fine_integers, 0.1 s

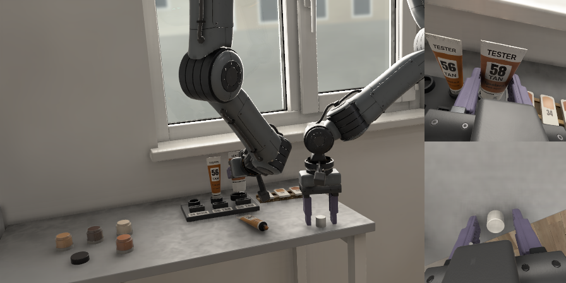R 110 -60 779, 0 0 -100, -62 -79 0, 52. L 375 -18 863, 86 -32 -39, -36 -93 -1, 43. Base. Camera -583 739 1211, 80 -56 -20, -59 -81 -8
11041,-5961,77947,-29653,10279,-29,5186,37550,-1782,86319,24328,-4592,16082,4343,0,0,0

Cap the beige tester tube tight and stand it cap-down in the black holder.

11078,-5976,77440,-29657,10282,-34,1186,38140,-1967,85565,23865,-4480,16626,3348,-4,20,-1
